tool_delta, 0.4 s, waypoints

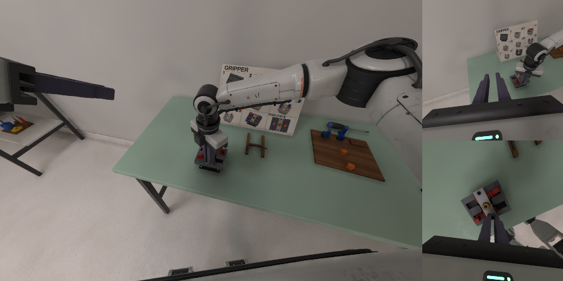R -8 451 311, 0 100 0, 64 0 -77, 9. L -233 153 281, 35 58 73, 90 0 -43, 19. Base. Head -7 48. Camera 530, 0 74 67, 100 0 0

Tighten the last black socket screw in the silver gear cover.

R500499499500500565497 L500500500500500500500 B500500501 E500500
